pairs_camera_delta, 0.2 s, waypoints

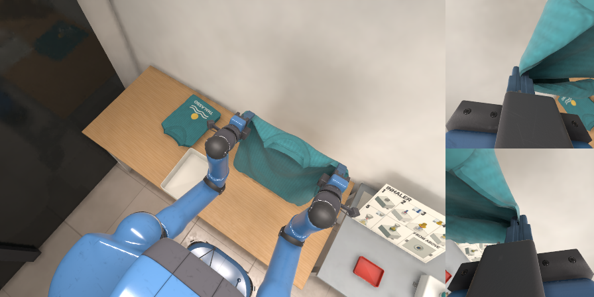R 399 69 884, 53 -53 66, 21 -67 -71, 3. L 101 -122 973, 53 -53 66, -21 67 71, 3. Base. Camera 2388, 0 -42 -91

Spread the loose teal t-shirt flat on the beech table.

R: position x=+0 y=+0 z=+0 rotation rx=+0.1 ry=+0.1 rz=+0.0 grip=-3 | L: position x=+0 y=+0 z=+0 rotation rx=+0.1 ry=+0.0 rz=+0.0 grip=-2 | base forward=+0 left=+0 turn_left=+0.0
